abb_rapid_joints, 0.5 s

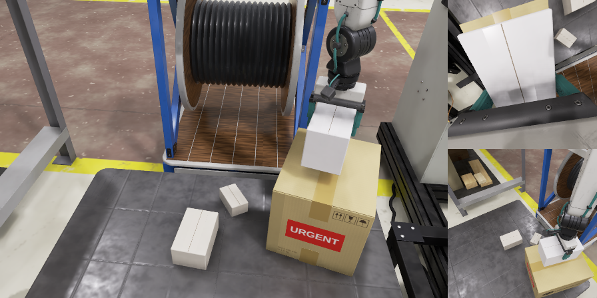R joints -40 63 113 -1 4 57, 595 272 529, 0 0 -100, -28 -96 0, 99. Camera 1382 76 1049, -78 -8 -62, -10 99 0
MoveAbsJ [-40.0,63.0,113.5,-1.0,3.6,57.3], vmax, fine, tool0;
g_MoveTo 99.1;

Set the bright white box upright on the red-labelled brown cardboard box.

MoveAbsJ [-41.9,69.6,106.5,-0.6,4.1,57.8], vmax, fine, tool0;
g_MoveTo 96.2;
